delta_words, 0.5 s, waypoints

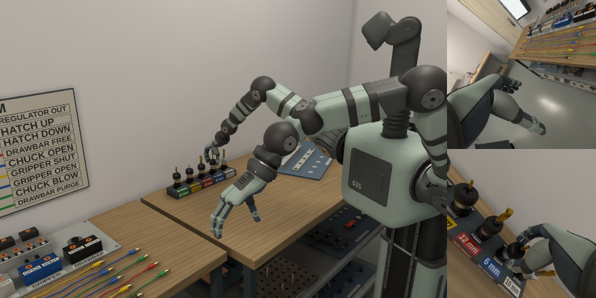R -64 630 1545, 1 100 -1, -71 1 71, 41, tips 13 13 104, 20 66 105, 5 66 105, -9 33 55. L 17 424 688, 0 100 0, 91 0 42, 81, tips 13 10 103, 18 -89 104, 3 -89 105, -11 -90 102. Base. Camera 1579, -1 35 94, 100 3 0

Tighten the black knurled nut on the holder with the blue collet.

R down 1 ccw 57 tipleft 1 close 6t500504500i500496500m500497500r500500500 L right 0 tipaway 0 B500500500
